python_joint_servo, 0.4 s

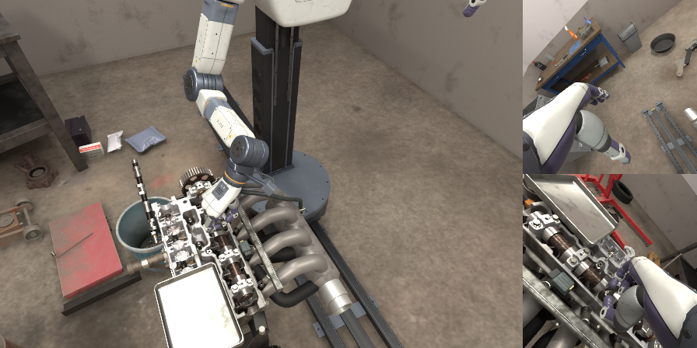R joints -3 21 1 97 -16 -87 79, 431 -443 741, -1 -1 -100, 21 -98 0, 7, tips 17 32 106, 18 63 108, 6 44 69, -10 40 61, -21 39 55. L joints 88 3 -49 77 40 -110 50, 625 -13 1258, 0 0 -100, -100 0 0, 96, tips 15 12 123, 21 -106 124, 4 -106 125, -13 -107 122, -28 -104 102. Torso joints 751. Base. Camera 920 -562 1474, -61 29 -74, 44 90 -1
right.servo_j([-0.045, 0.359, 0.013, 1.685, -0.279, -1.523, 1.381])
right.gripper.move(0.007)
right.move_thumb(0.017, 0.032, 0.106)
right.move_index(0.018, 0.063, 0.108)
right.move_middle(0.006, 0.044, 0.069)
right.move_ring(-0.010, 0.040, 0.061)
right.move_little(-0.021, 0.039, 0.055)
left.servo_j([1.540, 0.053, -0.851, 1.343, 0.702, -1.913, 0.870])
left.gripper.move(0.096)
left.move_thumb(0.015, 0.012, 0.123)
left.move_index(0.021, -0.106, 0.124)
left.move_middle(0.004, -0.106, 0.125)
left.move_ring(-0.013, -0.107, 0.122)
left.move_little(-0.028, -0.104, 0.102)
torso.move(0.751)
base.move(0.000, 0.000, 0.000)

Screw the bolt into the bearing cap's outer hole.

right.servo_j([-0.262, 0.754, -0.077, 1.760, 0.239, -0.916, 0.834])
right.move_thumb(0.017, 0.031, 0.106)
right.move_index(0.017, 0.063, 0.108)
right.move_middle(0.006, 0.044, 0.074)
right.move_ring(-0.010, 0.040, 0.065)
right.move_little(-0.021, 0.039, 0.059)
left.servo_j([1.541, 0.052, -0.851, 1.339, 0.702, -1.911, 0.868])
